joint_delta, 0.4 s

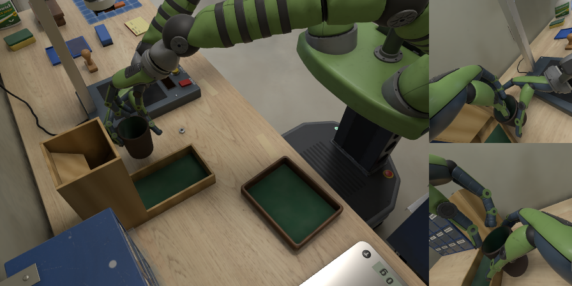R joints -12 54 -27 85 -65 -50 110, 822 -91 1006, 16 89 -42, 99 -13 11, 82, tips 15 -11 145, 23 85 144, 6 85 144. L joints -24 54 4 62 -32 30 13, 804 -104 1076, 12 -7 -99, -88 46 -14, 25, tips 14 -21 147, 24 -61 144, 6 -61 144. Torso joints 480. Camera 906 468 1656, -29 -53 -80, -85 53 -4

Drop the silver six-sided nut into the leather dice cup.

R500500500499500501501485t500510503i499491499m500495499 L390425374710457377654516t501510499i500491500m500490500
